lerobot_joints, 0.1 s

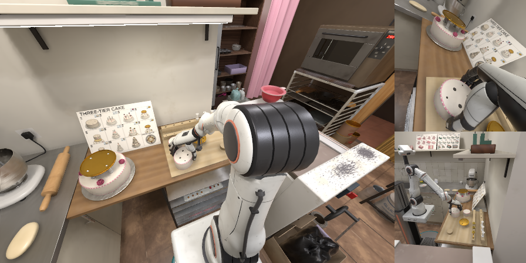R joints 13 3 127 37 53 -115, 510 29 970, 0 0 -100, 61 79 0, 105, tips 21 4 177, 29 132 178, 6 129 178, -17 126 172, -39 128 154. Torso joints 525. Base. Camera 20 127 1599, 70 -26 -66, -35 -94 0
{"j1.pos": 13.2, "j2.pos": 2.9, "j3.pos": 127.4, "j4.pos": 36.9, "j5.pos": 52.7, "j6.pos": -115.4, "grip.pos": 77, "thumb_x.pos": 20.8, "thumb_y.pos": 3.8, "thumb_z.pos": 176.8, "index_x.pos": 29.4, "index_y.pos": 131.6, "index_z.pos": 178.0, "middle_x.pos": 5.7, "middle_y.pos": 129.4, "middle_z.pos": 178.5, "ring_x.pos": -17.3, "ring_y.pos": 125.6, "ring_z.pos": 172.4, "little_x.pos": -39.1, "little_y.pos": 128.3, "little_z.pos": 154.2, "t1.pos": 524.6, "forward.pos": 0.0, "left.pos": 0.0, "turn_left.pos": 0.0}

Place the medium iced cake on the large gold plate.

{"j1.pos": 13.2, "j2.pos": 2.4, "j3.pos": 127.2, "j4.pos": 36.3, "j5.pos": 53.2, "j6.pos": -114.7, "grip.pos": 66, "thumb_x.pos": 20.8, "thumb_y.pos": 11.2, "thumb_z.pos": 177.2, "index_x.pos": 29.3, "index_y.pos": 129.3, "index_z.pos": 178.2, "middle_x.pos": 5.7, "middle_y.pos": 122.7, "middle_z.pos": 178.5, "ring_x.pos": -17.4, "ring_y.pos": 126.2, "ring_z.pos": 172.4, "little_x.pos": -39.5, "little_y.pos": 128.9, "little_z.pos": 154.3, "t1.pos": 524.8, "forward.pos": 0.0, "left.pos": -0.1, "turn_left.pos": 0.0}
